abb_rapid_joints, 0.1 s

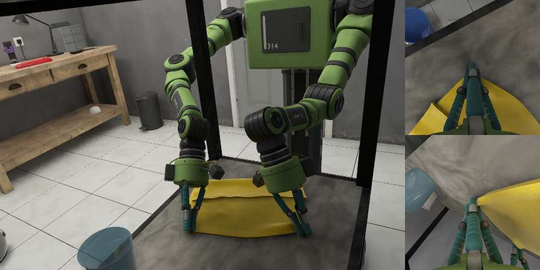R joints 71 16 -96 59 48 -36 142, 703 -47 723, 65 23 -73, -71 -15 -68, 5. L joints 42 -11 -9 61 -31 -95 100, 613 183 721, 25 43 -87, 97 -4 25, 6. Torso joints 621. Camera 1084 297 1172, -74 -52 -42, -52 84 -14
T_ROB_R: MoveAbsJ [71.2,15.5,-95.5,58.7,48.0,-35.8,142.0], vmax, fine, tool0;
T_ROB_R: g_MoveTo 4.7;
T_ROB_L: MoveAbsJ [41.9,-11.0,-9.3,61.2,-30.6,-94.7,100.0], vmax, fine, tool0;
T_ROB_L: g_MoveTo 5.9;
Set_torso [621.3];

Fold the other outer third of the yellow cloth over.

T_ROB_R: MoveAbsJ [71.7,16.7,-95.3,61.3,47.4,-37.4,143.0], vmax, fine, tool0;
T_ROB_R: g_MoveTo 0.4;
T_ROB_L: MoveAbsJ [41.7,-11.3,-9.6,63.2,-30.9,-96.5,99.3], vmax, fine, tool0;
T_ROB_L: g_MoveTo 6.0;
